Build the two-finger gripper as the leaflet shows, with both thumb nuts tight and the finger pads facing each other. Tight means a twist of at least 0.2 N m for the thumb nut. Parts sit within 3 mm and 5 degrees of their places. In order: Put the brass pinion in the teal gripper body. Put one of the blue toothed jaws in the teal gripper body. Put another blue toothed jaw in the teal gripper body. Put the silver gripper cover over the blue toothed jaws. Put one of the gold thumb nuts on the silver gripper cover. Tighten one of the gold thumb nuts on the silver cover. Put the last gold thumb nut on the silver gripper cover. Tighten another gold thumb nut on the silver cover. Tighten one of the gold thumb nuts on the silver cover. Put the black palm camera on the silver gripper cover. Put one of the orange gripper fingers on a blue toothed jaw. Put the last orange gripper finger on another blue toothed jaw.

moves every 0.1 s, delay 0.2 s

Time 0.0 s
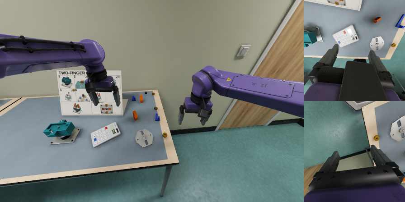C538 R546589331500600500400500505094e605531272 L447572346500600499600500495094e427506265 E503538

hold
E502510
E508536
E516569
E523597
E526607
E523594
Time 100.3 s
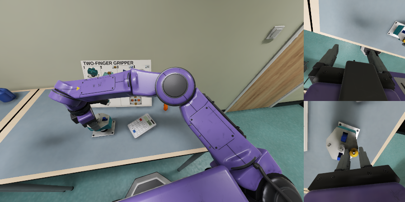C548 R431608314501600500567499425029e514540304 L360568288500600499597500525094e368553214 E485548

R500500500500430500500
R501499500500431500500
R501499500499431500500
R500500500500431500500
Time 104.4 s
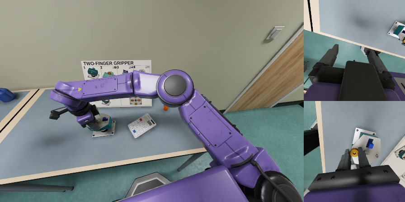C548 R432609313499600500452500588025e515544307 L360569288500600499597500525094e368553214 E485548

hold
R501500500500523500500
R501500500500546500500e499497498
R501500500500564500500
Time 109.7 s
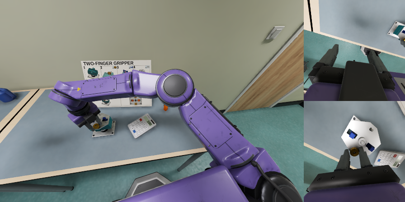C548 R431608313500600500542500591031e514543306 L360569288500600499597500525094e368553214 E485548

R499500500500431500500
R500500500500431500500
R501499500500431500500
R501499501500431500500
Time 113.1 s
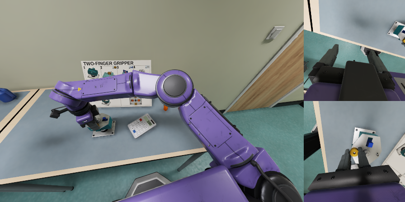C548 R432609313500600500454500589025e514543306 L360569288500600499597500525094e368553214 E485548

R501500500500546500500
R500500500500564500500
R500501500500568500500
R500501500500569500500
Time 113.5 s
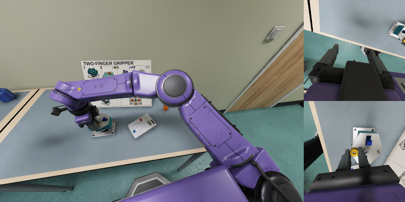C548 R432609313499600500483500599025e514543306 L360569288500600499597500525094e368553214 E485548

R500500500500569500500
R500500500500569500500e500496497
R500500500500565500500
R500500500500546500500
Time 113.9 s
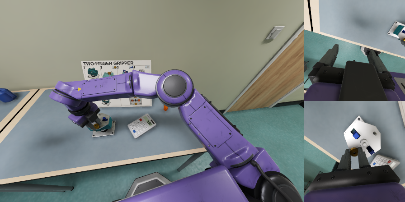C548 R431609313500600500553500585025e514543306 L360569288500600499597500525094e368553214 E485548

R500500500500524500500
hold
hold
hold
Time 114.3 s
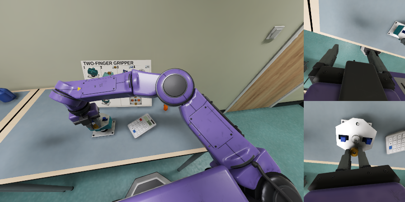C548 R431608313500600500592500539025e514542305 L360569288500600499597500525094e368553214 E485548

R500500500500523500500
R500500500500546500500
R500500500500564500500
R500500500500568500500
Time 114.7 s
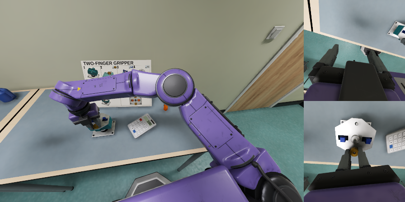C548 R431608313500600500596500527025e514542305 L360569288500600499597500525094e368553214 E485548

R500500500500569500500
R501500500500569500500
R501500500500569500500e499495496
R501500500500569500500
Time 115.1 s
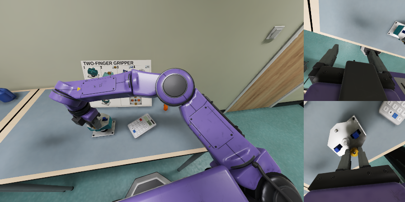C548 R430608313500600501586500449025e514541305 L360569288500600499597500525094e368553214 E485548

R501500500500569500500
R501500500500566500500
R501500500500547500500
hold
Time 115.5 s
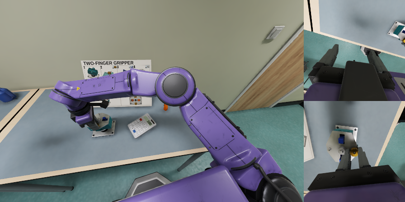C548 R431608314500600500522500403025e514540304 L360568288500600499597500525094e368553214 E485548

hold
hold
hold
R500500500500510500500
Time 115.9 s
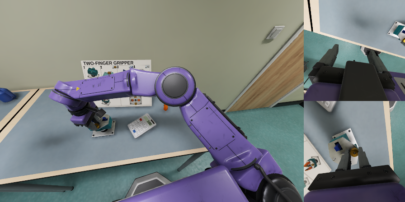C548 R431608314500600500492500400025e514539304 L360568288500600499597500525094e368553214 E485548

R500500500500517500500
R500500500500516500500
R500500500500509500500
hold
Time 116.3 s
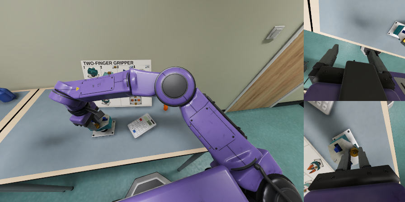C548 R431608314500600500478500402026e514539303 L360568288500600499597500525094e368553214 E485548

hold
hold
R500500500500500500515
R500500500500500500506
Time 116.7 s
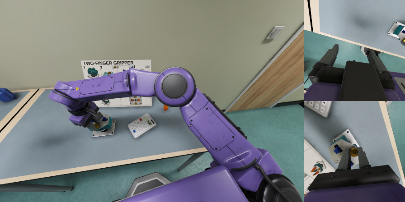C548 R431608314501600500476500403025e513539303 L360568288500600499597500525094e368553214 E485548

hold
hold
hold
hold
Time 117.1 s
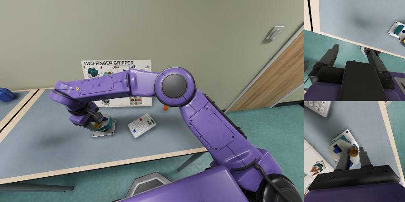C548 R431608314500600500476500403030e513539303 L360568288500600499597500525094e368553214 E485548

hold
R500499502
R500498502500489500500
R500498502500469500500
R500498502500449500500
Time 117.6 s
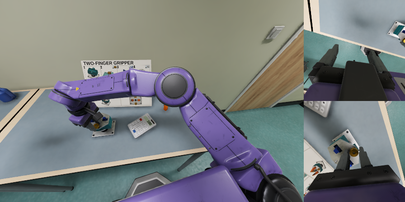C548 R431608314501600500476500403030e513539303 L360568288500600499597500525094e368553214 E485548

R500499501500439500500
R500500500500436500500
R500500499500436500500
R500500499500436500500e500500501
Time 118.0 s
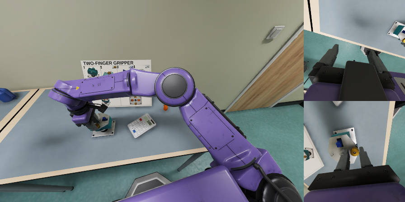C548 R431608314501600500533500405031e514540304 L360568288500600499597500525094e368553214 E485548

R500500500500436500500
R500500500500436500500
R500501500500436500500
R501500500500436500500
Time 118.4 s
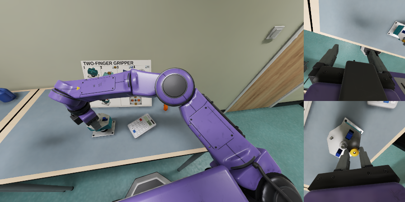C548 R430608314501600500589500455031e514541305 L360569288500600499597500525094e368553214 E485548

R501500500500436500500
R500501499500447500500
R500503499500468500500
R500505500
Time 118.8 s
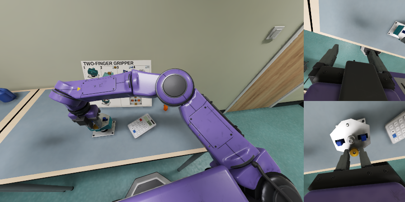C548 R431608313500600501596500529031e514542306 L360569288500600499597500525094e368553214 E485548

R500505500
R500504501
R500503500
hold
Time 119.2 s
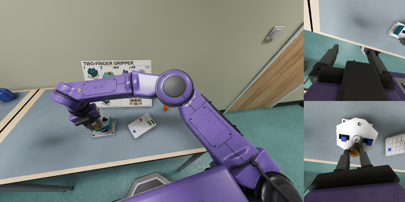C548 R431610313500600501588499547031e514543306 L360569288500600499597500525094e368553214 E485548

hold
hold
R500499500500500501469
hold
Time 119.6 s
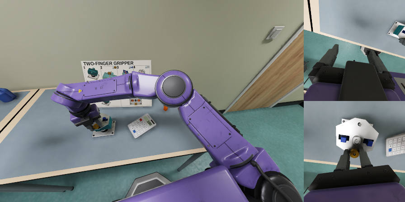C548 R431611313500600501589499547031e514543306 L360569288500600499597500525094e368553214 E485548

hold
R500499500500500500500
R500499500500501500500
R500499500500506500500
R500499500500513500500
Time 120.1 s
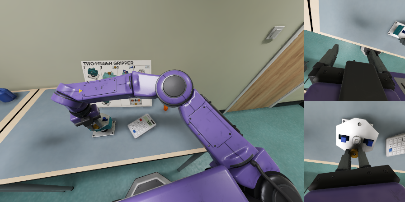C548 R431611313500600501588500547025e514543306 L360569288500600499597500525094e368553214 E485548

R500499500500518500500
R500499500500520500500
R500499499500520500500
R500500499500519500500
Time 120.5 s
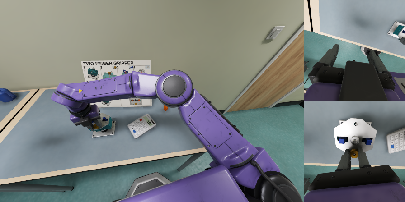C548 R431610313500600501595500531026e514543306 L360569288500600499597500525094e368553214 E485548

R500500499500513500500
hold
hold
hold
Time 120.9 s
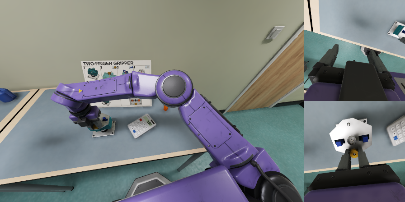C548 R430610313500600501599500514025e514543306 L360569288500600499597500525094e368553214 E485548

R500500500500515500500e500497498
R500500500500529500500
R500500500500540500500
R501500500500543500500
R501500499500544500500
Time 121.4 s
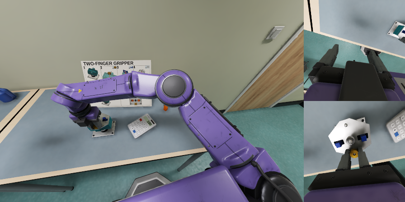C548 R430611313500600501600500495025e514543305 L360569288500600499597500525094e368553214 E485548

R500499499500542500500
R500499500500529500500
hold
hold
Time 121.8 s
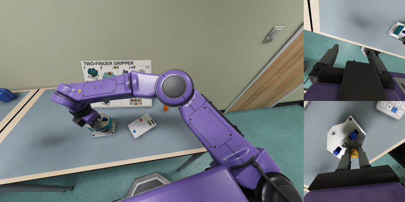C548 R431610313501600501585500447026e514542305 L360569288500600499597500525094e368553214 E485548

R501500500500501500500
hold
hold
hold
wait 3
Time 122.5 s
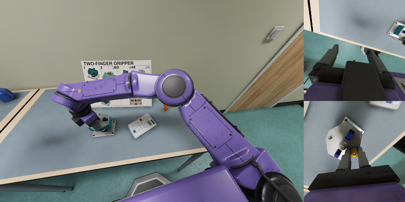C548 R431610313501600501581500441025e514542305 L360569288500600499597500525094e368553214 E485548

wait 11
R501500500500507500500
R501500500500513500500
R501500500500513500500
hold
hold
hold
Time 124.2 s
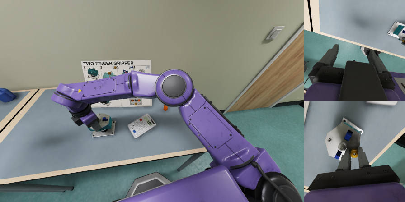C548 R431610314501600501574500433025e514542305 L360569288500600499597500525094e368553214 E485548

R500500500500501500515
R500500500500501500503
hold
hold
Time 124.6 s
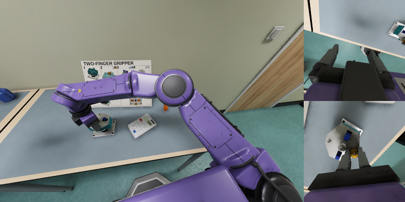C548 R431611313501600500573500432035e514542305 L360569288500600499597500525094e368553214 E485548

hold
hold
hold
R501494500
R501488500500499500500
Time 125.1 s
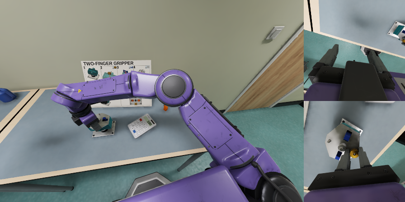C548 R430611314501600501573500431028e514542305 L360569288500600499597500525094e368553214 E485548

R501478500500497500500
R501471501500495500500
R502469502500490500500
R503472502500486500500
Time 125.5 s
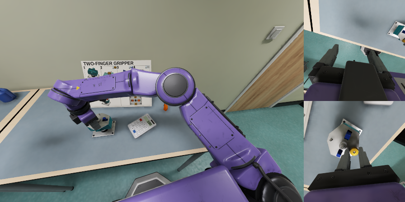C548 R431605314501600501575500433028e514540304 L360569288500600499597500525094e368553214 E485548

R503479502500486500500
R503486502500488500500
R502493502
R501497501
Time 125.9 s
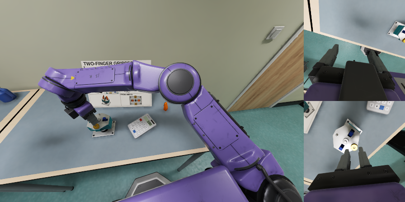C548 R432596314500600501584500446028e515536303 L360569288500600499597500525094e368553214 E485548

hold
hold
hold
R501500500
B500500501
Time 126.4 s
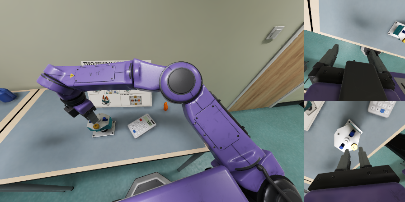C548 R432596315500600501585500448028e516536303 L360569288500600499597500525094e368553214 E485548

R502500501 L500500499 B500500502
L499500498 B500500504
R502500501 L499500496500499500500 B500500505
R502500501 L498500496 B500500507
R503500502500501500500 B500500508
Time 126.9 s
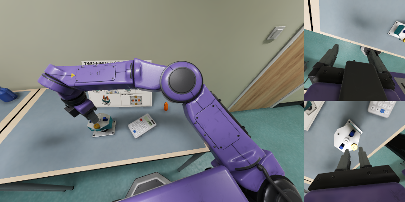C548 R432596315500600501585500448028e516536303 L360569287500600499597500525094e368554213 E485548

R504500503 L498500499 B500500509
R505500504500502500500 L499500500500499500500 B500500510
R506500504500502500500 L499500500 B500500511
R507500505500502500500e506496501 L499500500 B500500513
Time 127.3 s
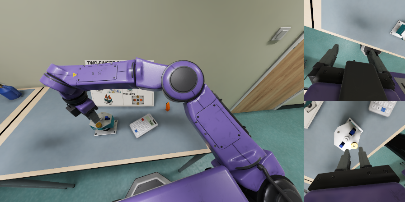C548 R433596316500600501585500447028e517536304 L359569287500600499597500526094e368555213 E485548

R508499505500502500500 L498500499 B500500513
R509499506500503500500 L498500499500499500500 B500500515
R511499507500503500500 B500500515
R511500508500504500500 L499500500 B500500517
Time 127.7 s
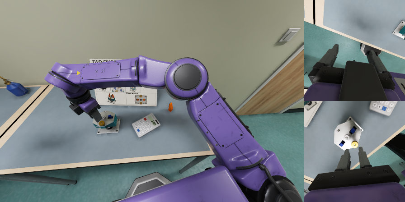C548 R436595318500600501583500445028e520534305 L359569287500600499596500527094e368555213 E485548

R512500508500503500500 B500500517
R513500508500504500500 L499501500 B500500519
R514500508500504500500 L498501500501499500500 B500500520
R515500508500504500500 B500500521
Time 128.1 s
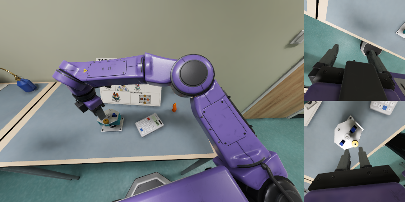C548 R440595320500600501581500441028e523533307 L358569286500600499596500528094e368555213 E485548

R515500508500504500500 L499500500 B500500521
R516500509500504500500 L499500500 B500500522
R517500509500505500500 B500500523
R518500510500505499500 L499500499 B500500524
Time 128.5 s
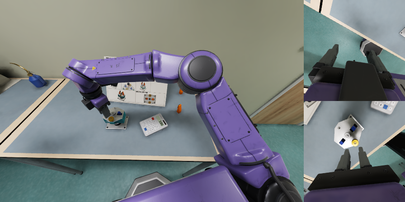C548 R444595323500600501578501438028e528532308 L358569287500600500596500529094e367555214 E485548

R519499510500505499500 L499500499500499500500 B500500524
R520500510500505499500 B500500524
R520499509500506500500 B500500525
R521500509500506500500 L500500500 B500500526
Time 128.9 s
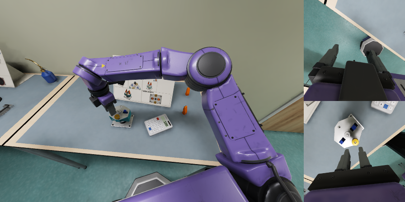C548 R452595327501600501574500433028e534531311 L357569286500600500596500529094e368556213 E485548

R521500509500506500500 L499500500 B500500526
R522500509500506500500 B500500526
R522500509499506500500 B500500527
R523500508499506500500 B500500527
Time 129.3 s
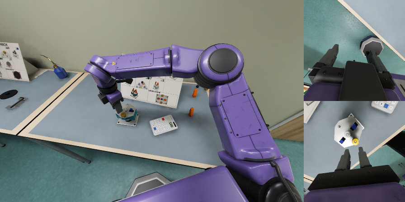C548 R459595330500600501569500428028e541530312 L357569286500600500596500529094e367556213 E485548

R523500508499506500500 B500500527
R524500507500506500500 B500500527
R524500507500506500500 B500500528
R524499507500506499500 B500500527
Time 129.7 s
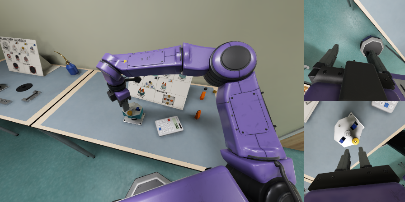C548 R467595333500600500563500423028e549529314 L357569286500600500596500529094e367556213 E485548

R525499507500506499500 B500500527
R525500506500506499500 B500500527
R525500505500506500500 L500500500 B500500527
R525500505500506500500 B500500527
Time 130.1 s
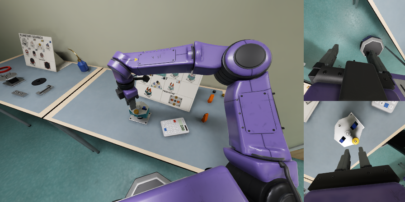C548 R475595335501600500558500418028e556528314 L357569286500600500596500529094e367556213 E485548

R525499505500506500500 B500500526
R525500504500506500500 B500500526
R524500504500506500500 B500500525
R524500503500506500500 L501499500 B500500525
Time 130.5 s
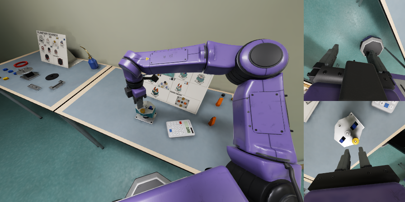C548 R484595337500600500551500414028e564528313 L357570286500600500596500529094e367556213 E485548

R524500502500506499500 B500500525
R523500502500506499500e518497493 B500500524
R523500502500506499500 L501500500 B500500523
R522500502500506500500 L501500500 B500500522
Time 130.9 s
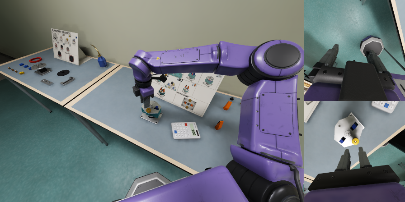C548 R492595338500600501545500411028e572528311 L357569286500600500596500529094e367555213 E485548

R522500501499505500500 B500500522
R522500500499505500500 L502499500 B500500521
R521499500500505500500 L502499500500501500500 B500500520
R520500500500505500500 B500500519
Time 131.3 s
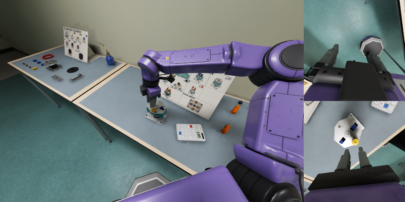C548 R500595338500600500539500408028e578528309 L357569286500600500596500529094e367555213 E485548

R519500500500505500500 B500500518
R518500499500504499500 L501500501 B500500517
R517500499500504499500 L502500501 B500500516
R516500499500504499500 B500500515
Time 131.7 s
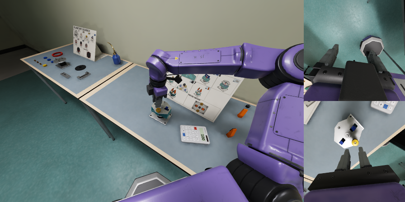C548 R506595338500600500534500406028e585529307 L358569286500600500596500529094e367555213 E485548

R516500499500504500500 L502499500499501500500 B500500514
R515500499500504500500 B500500513
R514500499500503500500 L502499500 B500500512
R513500499500503500500 B500500511
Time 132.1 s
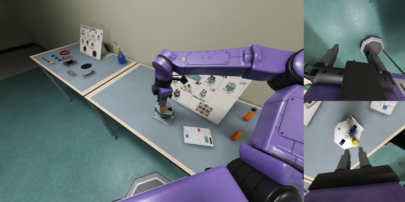C548 R512595338500600500529500404028e589529305 L359569287500600499596500528094e368555213 E485548

R511500498500503500500 L502499500500501500500 B500500509
R510500498500503500500 L502499500 B500500508
R509500499 B500500507
R509500499500502500500 L502499500 B500500506
